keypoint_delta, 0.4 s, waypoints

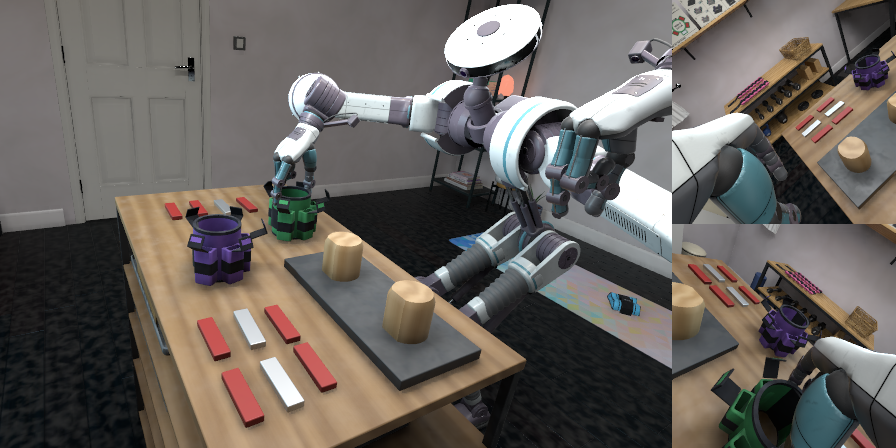R -72 359 1018, 0 100 0, -65 0 -76, 58, tips 21 5 153, 22 110 155, 9 56 78. L 327 160 521, 0 100 0, 94 0 33, 19, tips 22 -30 154, 22 -86 155, 8 -54 93. Camera 463, 4 39 92, 100 -10 0

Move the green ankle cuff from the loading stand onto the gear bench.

R499499499504500504498501497t500498500i500502500m500500500 L501500501519500506479499492t500516500i499485500m500500500
